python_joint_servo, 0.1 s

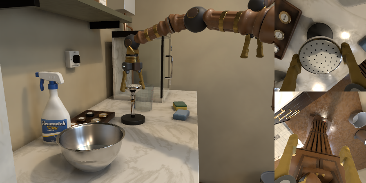R joints 135 6 75 112 130 69 -89, 296 39 319, 0 0 -100, 0 -100 0, 100. L joints 106 13 -33 40 30 -70 149, 596 473 166, -1 -1 -100, 4 -100 1, 94. Torso joints 531. Camera -249 924 349, 85 -48 -21, -49 -87 0
right.servo_j([2.353, 0.110, 1.307, 1.946, 2.269, 1.206, -1.547])
right.gripper.move(0.100)
left.servo_j([1.849, 0.233, -0.573, 0.693, 0.531, -1.229, 2.603])
left.gripper.move(0.094)
torso.move(0.531)

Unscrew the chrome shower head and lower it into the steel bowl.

right.servo_j([2.354, 0.110, 1.307, 1.947, 2.269, 1.206, -1.547])
left.servo_j([1.852, 0.231, -0.575, 0.697, 0.531, -1.226, 2.609])
left.gripper.move(0.080)
